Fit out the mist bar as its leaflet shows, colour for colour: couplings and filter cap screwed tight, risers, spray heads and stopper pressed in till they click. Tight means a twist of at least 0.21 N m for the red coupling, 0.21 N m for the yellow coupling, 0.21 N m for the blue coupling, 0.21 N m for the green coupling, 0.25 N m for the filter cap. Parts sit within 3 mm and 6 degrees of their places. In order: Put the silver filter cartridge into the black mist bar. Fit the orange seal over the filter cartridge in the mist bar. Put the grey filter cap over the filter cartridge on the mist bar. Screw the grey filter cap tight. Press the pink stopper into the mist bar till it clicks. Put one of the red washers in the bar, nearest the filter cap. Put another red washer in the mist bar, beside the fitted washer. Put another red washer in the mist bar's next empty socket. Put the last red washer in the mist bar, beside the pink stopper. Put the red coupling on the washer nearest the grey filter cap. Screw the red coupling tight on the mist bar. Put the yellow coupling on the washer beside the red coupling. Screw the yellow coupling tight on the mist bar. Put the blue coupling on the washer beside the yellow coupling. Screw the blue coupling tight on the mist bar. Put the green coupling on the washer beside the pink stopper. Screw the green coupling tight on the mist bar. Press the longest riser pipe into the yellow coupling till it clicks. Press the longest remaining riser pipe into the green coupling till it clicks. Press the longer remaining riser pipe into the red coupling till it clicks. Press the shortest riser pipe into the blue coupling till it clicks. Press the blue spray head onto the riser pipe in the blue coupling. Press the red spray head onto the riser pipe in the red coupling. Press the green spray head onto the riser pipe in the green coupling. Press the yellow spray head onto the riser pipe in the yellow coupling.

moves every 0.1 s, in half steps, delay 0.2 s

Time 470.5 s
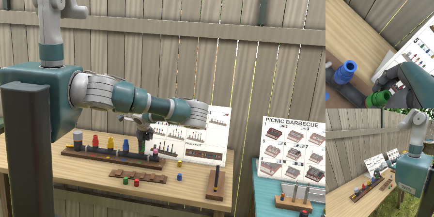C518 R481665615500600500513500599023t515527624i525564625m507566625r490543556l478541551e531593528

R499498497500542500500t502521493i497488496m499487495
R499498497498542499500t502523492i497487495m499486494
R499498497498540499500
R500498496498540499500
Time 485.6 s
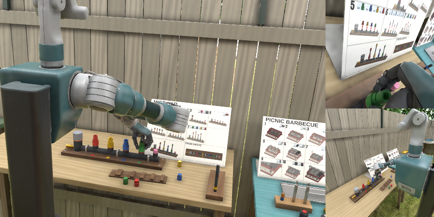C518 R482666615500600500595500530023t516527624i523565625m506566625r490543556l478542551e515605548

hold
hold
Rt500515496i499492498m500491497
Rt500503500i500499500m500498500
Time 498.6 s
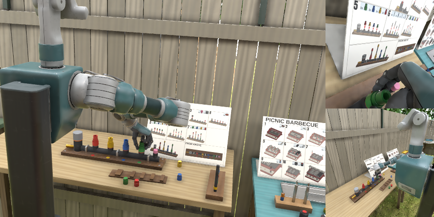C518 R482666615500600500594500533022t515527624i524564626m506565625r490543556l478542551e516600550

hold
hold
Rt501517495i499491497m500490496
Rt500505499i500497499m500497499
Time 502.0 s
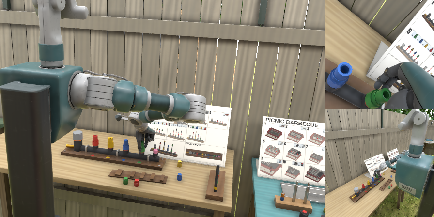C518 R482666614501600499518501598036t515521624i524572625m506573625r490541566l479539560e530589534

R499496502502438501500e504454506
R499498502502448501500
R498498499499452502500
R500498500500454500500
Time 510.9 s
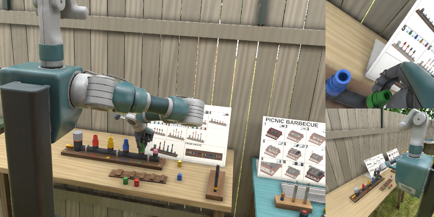C518 R481666615500600500542500591022t511528624i525563625m507566625r490543555l478542550e528594535

R500498500499542497500
R501498498501542498500
R499498497500542500500t517531488i497487496
R502498496498544499500
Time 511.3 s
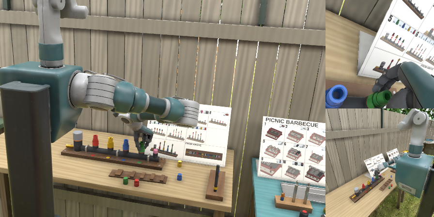C518 R481666615500600500566500575022t509527624i524563625m507566625r490543555l478542550e524597541

R503498495498544499500m498482492
R503498495498542499500
R504498493498540499500e479510523
R504498493499536497500e482506522
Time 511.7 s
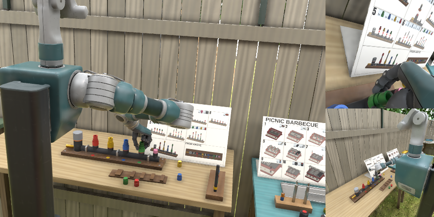C518 R481666616500600500585500553021t513528624i524561625m508567625r490543555l478542550e519601546

R503498490499528497500t508527489i498491496m498480491
R501498485498520499500t493518493i499490496m498482493
Ri499491497
hold
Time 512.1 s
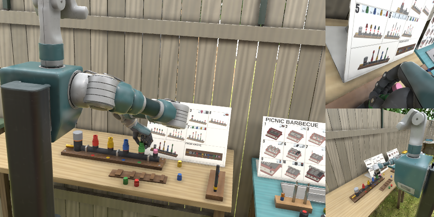C518 R482666617501600501595499532000t527550616i522556623m507563624r490543555l478542550e516602550

Rt492509497i498491497m500484494
R493500483497500501500t492510496i498490496
Rt493509496
Rt491501499i499496498m500489495r500499502l500499501
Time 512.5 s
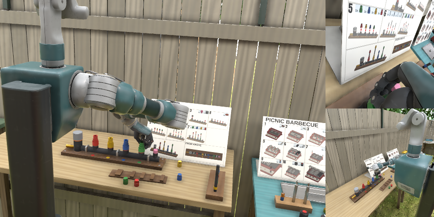C518 R483666617501600501596499527000t527550618i523555624m506562625r490543555l478542550e515603550

R492502485t491484505i500509501m500502498r500498506l501498505
Rt489470507i502518502m500511500l500499506
Rt488466507i501520502m500513500r500499508l501498507
Rt486463506m500512501
Rt484471502i500505500m500505500r500500504
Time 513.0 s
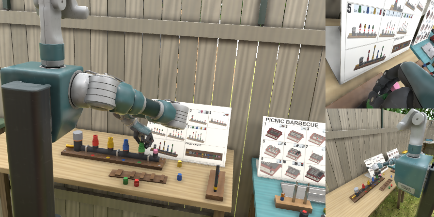C518 R482665616501600502596499527011t528541620i524567625m506568625r490541561l478540555e515603550

Rt494492500l500500502
Rt500504500m500499500l500500501
Rt503509500
hold
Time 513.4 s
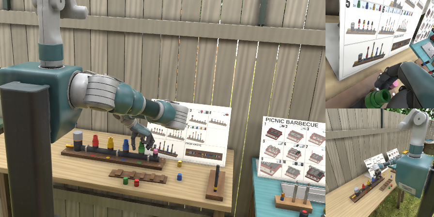C518 R482666615500600500596500527051t512510624i524575625m506576625r490541566l479539559e515603550

R497498496500500500500
R499498497
hold
hold
R496500498500494500500t500501500i500497500m500498500
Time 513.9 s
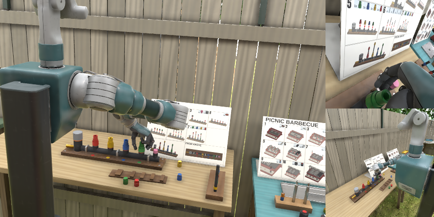C518 R482666615500600500596500527043t515518624i524575625m506576625r490541566l479539560e515603550

R496500498500486500500t500503500i500498500
R498498499500474500500t501513498i499493499m500493498r500500498l500500498
R498498499500466500500t500502500i500499500m500499500r500499500l500499500
R496498498500462500500t501510498i499494499m500494499r500500499l500500499
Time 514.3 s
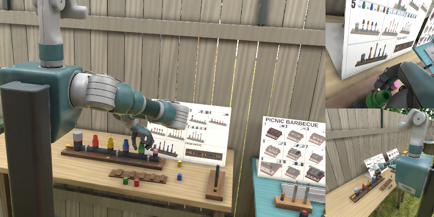C518 R482666615500600500594500534039t515519624i524573625m506574625r490541566l479539560e516603549

R496500498500462500500t500496501i500503501m500502501r500500501l500500501
R498500499500462500500i500502500
R498498499501462498500t499494501e522480478
R498498499503462499500t500497500e522478478
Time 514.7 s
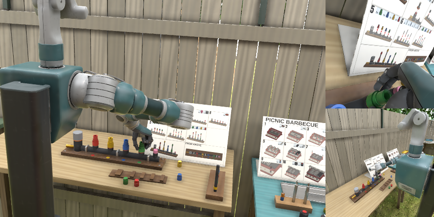C518 R482666615500600499582500558031t516524624i523570625m506570625r490540565l479539559e520600545

R496498498502464501500t500499500
R497500496499464502500
R498498499500464500500
R498498499500470500500t500501500
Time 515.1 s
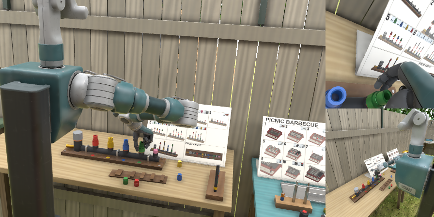C518 R482666615500600500563500577037t515520624i524572625m506573625r490540566l479539559e524597541

R496500498500480500500
R496500498500490500500
hold
R498498499
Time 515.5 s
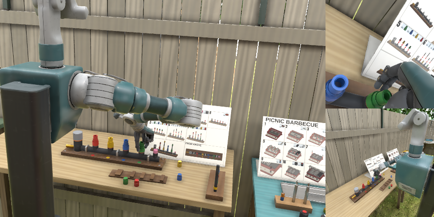C518 R482666615500600500548500588037t515521624i524573625m506573625r490540566l479539559e527595537

hold
Rt500503500i500498500m500497500
Rt500505500i500496500m500495500
Rt500505500m500495500
Rt500505500i500496500m500495500
Rt500499500i500496500m500495500
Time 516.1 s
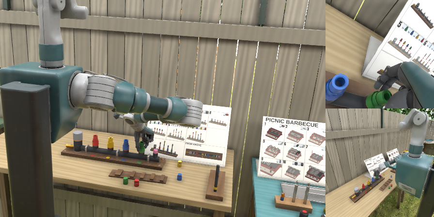C518 R482666615500600500547500588032t515523624i524571625m506570625r490540566l479539559e527595536

Rt500499500i500496500m500498500
Ri500496500m500500499
Ri500498500
Rt501514497i499496499m500493498r500500499l500500499
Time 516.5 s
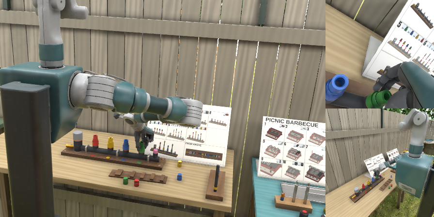C518 R482666615500600500547500588028t515523625i524566625m506566626r490540566l479539559e527594537

Rt502526492i498490497m499487496r500500497l501500497
Rt502526492
Ri499489496m499487495r500500497
R498498499500502500500t503527491i499487496m500486495r500500497l501500497
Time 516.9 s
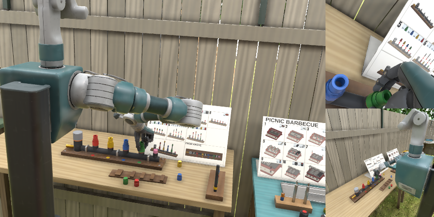C518 R482666615500600500547500588024t515526624i523565625m506565625r490540564l479539558e527595537

R498498499500506500500t504530489i498485495m500484493
R498498499500512500500t504533487i497485495m500483493r500500497
R498500499500516500500i497485495r500500497l500500498
R498500499500520500500t505533487
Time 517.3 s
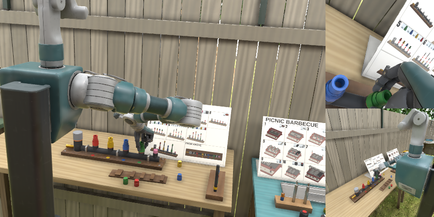C518 R482666615500600500550500587023t514526624i524564625m506565625r491540561l480539555e527595537

R499500497500522500500t507533487r499501498l500501498
R499500497500522500500
R499500497500524500500e489504517
R499500497501524498500t509534487m499482492r500501499l500501499
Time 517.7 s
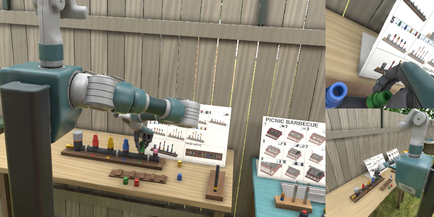C518 R482666615500600500561500579023t512526624i524564625m507565625r490541558l479540552e525597539

R499500497499524497500
R499498497498522499500
R502500496500518500500t511533487i498487495m498481491r500501499l500501499
R500500496500514500500
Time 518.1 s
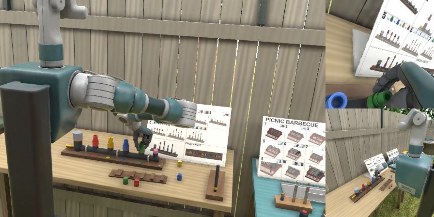C518 R481666615500600500573500569022t510527624i524562625m508566625r490542557l479541551e523598542

R500498496500510500500t514534486
hold
R500498496498504499500
hold
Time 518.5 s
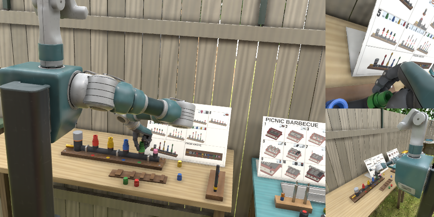C518 R481666616500600500578500563022t510527624i524562624m508566625r490542556l478542551e521599544

Rt514533487m498479491r499501499
Rt511525492i498491497m498484494r500501500
Rt504509498i499497499m499494498r500501500
Rt499500500i500501500m499500500r500499500
Rt499499500i500501500m500501500r500499500
Rt500499500i500502500m500502500
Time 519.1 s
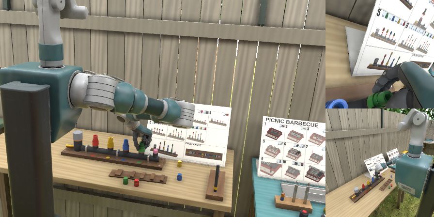C518 R481666616500600500578500562022t512527624i524562625m508567626r490543556l478542551e521599544

R499500497t500498500i500502500m500502500
Rt500495500i500505500m500505500r500500502l500499501
Rt502494500i499508500m499505500l501497503
Rt503496500i499508500r500499506l500499504
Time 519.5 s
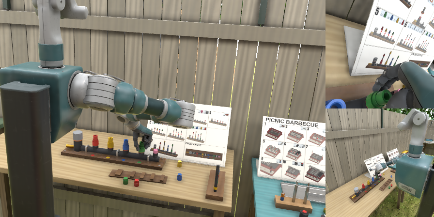C518 R482666615500600500579500562028t512524624i525565625m508569626r490542556l478542551e521599544

Rt503499500i499504500m499501499r500499504l500499503
Rl500500506
Rr500500502
hold
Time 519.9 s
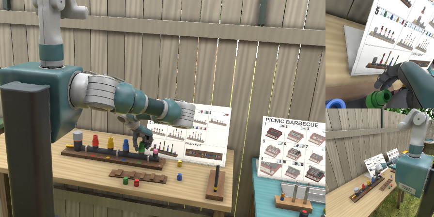C518 R482667615500600500579500561039t514519624i524574625m507574626r490541561l478540554e521599544

Rr500500502
Rr500500502
R498496499
R498490499r500500502
R498482499
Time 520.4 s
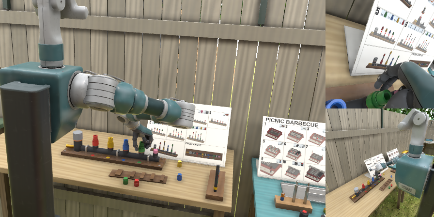C518 R482666615500600500579500562038t515520624i524573625m506573625r490541564l478539559e521599544

R496468498r500499501
R497456496r500499501
R501444494e513472496
R509436491e519466489
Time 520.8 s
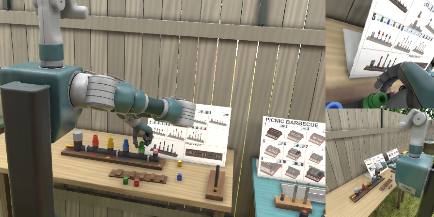C518 R482662615500600500579500562038t515520624i524573625m506573625r490540566l478539559e522598544

R522442479500496500500
R535456466500490500500
R550472454500484500500
R558482446500482500500
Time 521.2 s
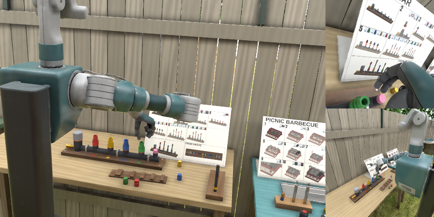C518 R485650612500600500578500563038t515520624i524573625m506573625r490540566l479539559e525592541

R563490442500484500500
R563490442500484500500
R563490442500482500500
R564490440500482500500
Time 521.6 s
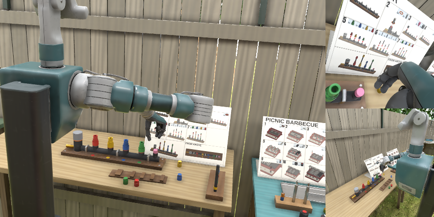C518 R498647602500600500570500572038t515520624i524573625m506573625r490540566l479539559e534586524

R564490440500484500500
R565488441500484500500
R566490444500482500500
R567492442500482500500
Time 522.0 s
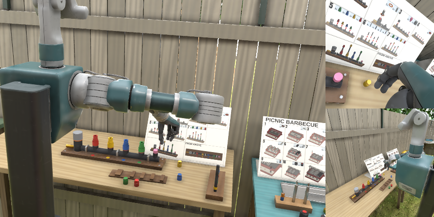C518 R512645590500600500560500580038t515520624i524573625m506573625r490540566l479539559e538578502

R567490442500484500500
R565488441500484500500
R565488441500482500500e475466420
R565490441500482500500
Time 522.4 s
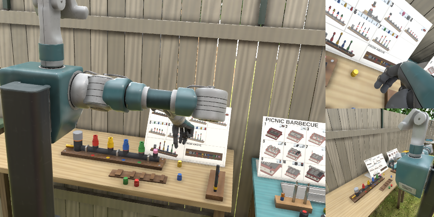C518 R526643578500600500550500587038t515520624i524573625m506573625r490540566l479539559e536569482

R565490441500484500500
R565490441500484500500
R565490441500482500500
R565490443500482500500e479474467
